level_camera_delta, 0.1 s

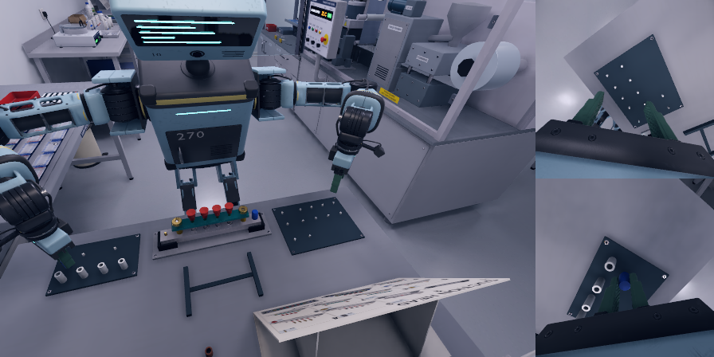R -493 613 377, 0 100 0, -88 0 48, 18. L 251 506 619, 0 100 0, -45 0 -89, 70. Base. Camera 657, 4 63 77, 100 -6 0

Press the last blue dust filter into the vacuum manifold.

R528471511500510500482 L500500500
